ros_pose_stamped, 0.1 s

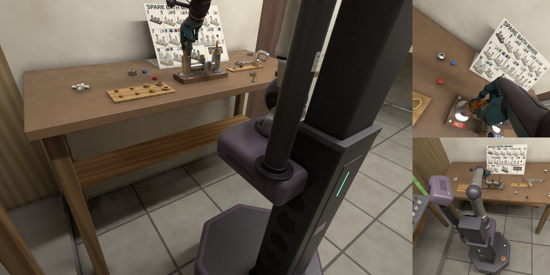R 522 50 960, 0 0 -100, 99 -16 0, 4, tips 10 33 124, 20 60 126, 7 45 70, -10 41 62, -22 41 56. Base. Camera -298 524 1151, 69 -50 -53, -56 -83 5
pose: {position: {x: 0.5216, y: 0.0498, z: 0.9602}, orientation: {x: 0.763, y: 0.646, z: -0.001, w: 0.001}}
gripper: {position: 0.0042}
thumb: {thumb_x: 0.0104, thumb_y: 0.0330, thumb_z: 0.1241}
index: {index_x: 0.0204, index_y: 0.0597, index_z: 0.1257}
middle: {middle_x: 0.0067, middle_y: 0.0446, middle_z: 0.0701}
ring: {ring_x: -0.0098, ring_y: 0.0414, ring_z: 0.0622}
little: {little_x: -0.0220, little_y: 0.0407, little_z: 0.0561}
base: {forward: 0.0000, left: 0.0000, turn_left: 0.000}

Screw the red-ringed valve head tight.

pose: {position: {x: 0.5212, y: 0.0498, z: 0.9599}, orientation: {x: 0.763, y: 0.646, z: -0.002, w: 0.001}}
gripper: {position: 0.0000}
thumb: {thumb_x: 0.0184, thumb_y: 0.0453, thumb_z: 0.1199}
index: {index_x: 0.0182, index_y: 0.0466, index_z: 0.1210}
middle: {middle_x: 0.0066, middle_y: 0.0446, middle_z: 0.0696}
ring: {ring_x: -0.0099, ring_y: 0.0414, ring_z: 0.0624}
little: {little_x: -0.0216, little_y: 0.0408, little_z: 0.0556}
base: {forward: 0.0000, left: 0.0001, turn_left: 0.000}
